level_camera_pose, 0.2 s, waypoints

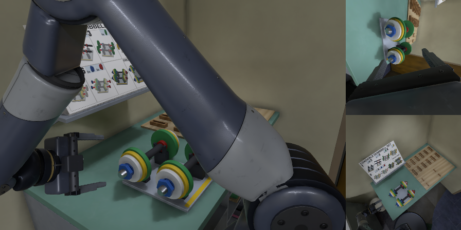R -188 309 495, 51 40 76, -6 -86 50, 100. Base. Camera 517, -1 37 93, 100 3 0
R453577374551540576494414550100 B500500500

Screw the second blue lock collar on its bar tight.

R453578374
